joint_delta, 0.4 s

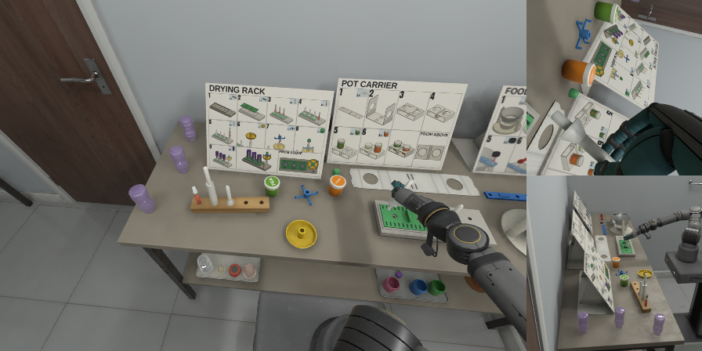R joints 123 74 84 133 -17 7 -128, 449 -188 137, 78 -34 -52, 49 85 19, 7, tips 12 27 104, 17 47 106, 3 48 105. Torso joints 533. Base. Head 5 50. Camera 15 164 681, 64 6 -77, 9 -100 0

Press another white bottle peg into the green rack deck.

R563725500416409663281493t501511496i500492497m500497499 T497 B500500500 E500500
